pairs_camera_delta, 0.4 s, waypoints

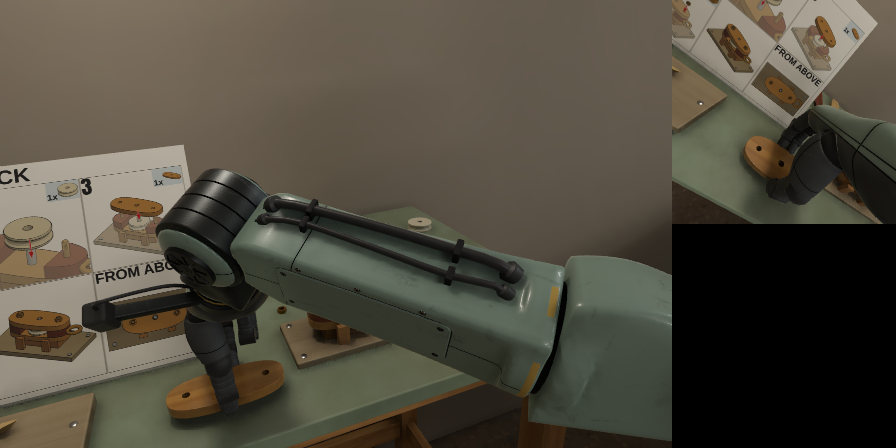R -130 180 521, 7 93 36, -33 -32 89, 53, tips 20 19 149, 31 90 150, 8 90 150, -13 51 68. Base. Camera 378, -6 -93 -36

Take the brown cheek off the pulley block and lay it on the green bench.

position x=+1 y=+10 z=+5 rotation rx=+0.0 ry=-0.2 rz=+0.3 grip=-15 thumb thumb_x=+1 thumb_y=+16 thumb_z=-2 index index_x=+0 index_y=-8 index_z=-1 middle middle_x=+0 middle_y=-8 middle_z=-2 ring ring_x=+0 ring_y=-1 ring_z=+1 | base forward=+0 left=+0 turn_left=+0.0
